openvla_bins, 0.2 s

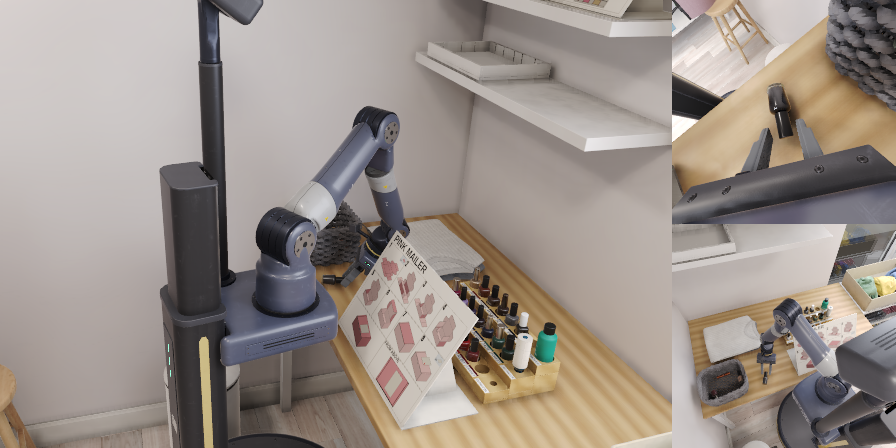R 30 162 1983, -61 69 39, 11 -42 90, 36. Base. Camera 1034, 4 -90 -44

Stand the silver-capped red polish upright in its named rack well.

128 127 127 133 118 148 84 128 128 128
